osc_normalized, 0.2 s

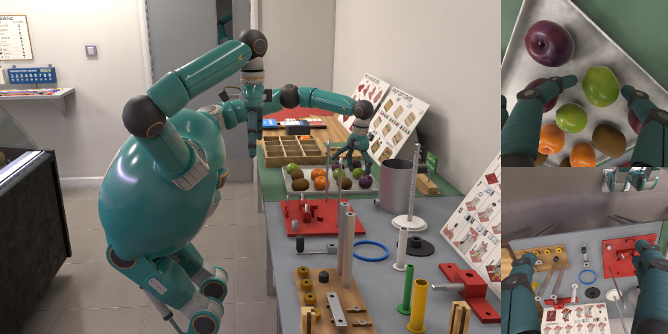R 288 -350 307, 0 0 -100, 0 100 0, 126, tips 0 -75 146, 12 74 147, -12 74 147. L 636 201 37, -7 8 -99, 62 -77 -11, 102, tips 0 59 146, 12 -18 147, -12 -103 128. Base. Camera 345 -1449 629, -6 94 -33, 100 5 -2

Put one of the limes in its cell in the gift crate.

[0.000, 0.000, 0.000, 0.000, 0.000, 0.000, -1.00, 0.000, 0.000, 0.000, 0.000, 0.000, 0.000, 0.000, 0.000, 0.000, 0.001, -0.003, -0.003, 0.000, 0.000, 0.000, -0.60, 0.000, -0.021, 0.000, 0.000, 0.018, 0.000, 0.000, 0.000, 0.000, 0.000, 0.000, 0.000]
